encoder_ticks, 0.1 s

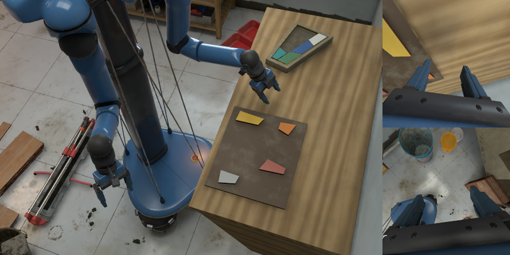R joints 35 -10 136 0 -106 149, 347 -399 199, 27 -18 -95, -8 -98 17, 94. L joints 19 -16 118 -7 -78 -20, 401 353 92, 35 25 -90, -2 97 26, 62. Torso joints 806. Base. Camera 1039 -545 1511, -45 33 -83, 68 72 -8
2441,1930,3592,2049,837,3742,94,2259,1870,3394,1965,1159,1817,62,806,0,0,2048

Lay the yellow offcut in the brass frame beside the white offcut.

2442,1930,3592,2050,837,3742,94,2186,1833,3405,1947,1200,1990,62,806,0,0,2048
